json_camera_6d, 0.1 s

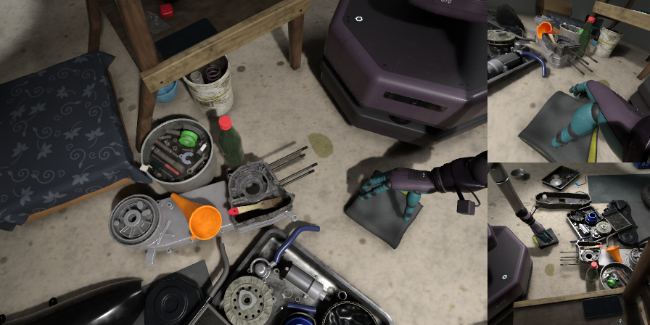R 359 111 783, -19 67 72, -87 -45 20, 96, tips 15 -12 123, 21 106 124, 4 106 125, -13 107 122, -28 104 102. Camera 840, -9 -43 -90
{"arm": {"position": [0.359, 0.111, 0.783], "rotation": [-0.456, 0.588, -0.668, -0.870, -0.452, 0.196], "gripper": 0.096, "thumb": [0.015, -0.012, 0.123], "index": [0.021, 0.106, 0.124], "middle": [0.004, 0.106, 0.125], "ring": [-0.013, 0.107, 0.122], "little": [-0.028, 0.104, 0.102]}}

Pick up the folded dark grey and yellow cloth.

{"arm": {"position": [0.362, 0.112, 0.787], "rotation": [-0.450, 0.587, -0.672, -0.874, -0.443, 0.198], "gripper": 0.096, "thumb": [0.015, -0.012, 0.123], "index": [0.021, 0.106, 0.124], "middle": [0.004, 0.106, 0.125], "ring": [-0.013, 0.107, 0.122], "little": [-0.028, 0.104, 0.102]}}
